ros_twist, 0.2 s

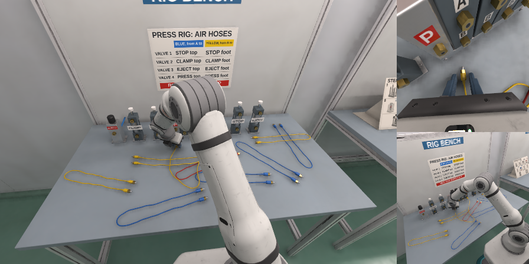R 642 193 821, 37 -21 -91, -49 -87 0, 29. Base. Head -6 40. Camera 9 141 1431, 76 -8 -64, -10 -99 0

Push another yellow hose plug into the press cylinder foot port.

twist: {linear: {x: 0.005, y: -0.006, z: -0.018}, angular: {x: 0.00, y: 0.00, z: 0.05}}
gripper: {position: 0.029}
cmd_vel: {linear: {x: 0.000, y: 0.000}, angular: {z: 0.00}}
head: {pan: 0.00, tilt: 0.00}
